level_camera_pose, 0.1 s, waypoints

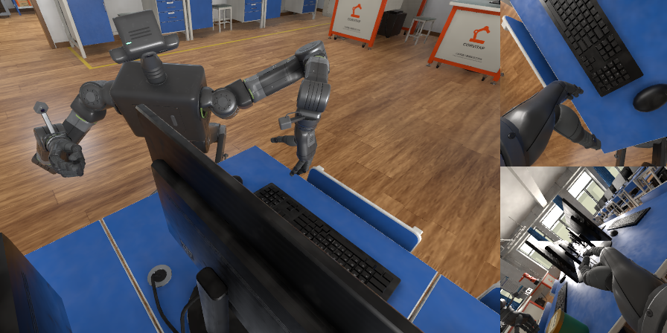R -383 424 520, 99 -1 -11, -11 -7 -99, 0, tips 33 78 94, 29 109 121, 5 40 64, -10 38 59, -22 37 54. L 122 487 631, -45 74 50, -55 -67 49, 96, tips 15 12 123, 21 -106 124, 4 -106 125, -13 -107 121, -28 -105 102. Camera 603, 2 64 77, 100 -4 0
R404606380599499489489493401000t500500500i500500500m500500500r500500500l500500500 L531622408455574550445433549096t500500500i500500500m500500500r500500500l500500500

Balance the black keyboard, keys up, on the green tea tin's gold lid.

R404606380599499489489492401000t501500501i500501500l500499502 L531625408455574550444433549096m500501500
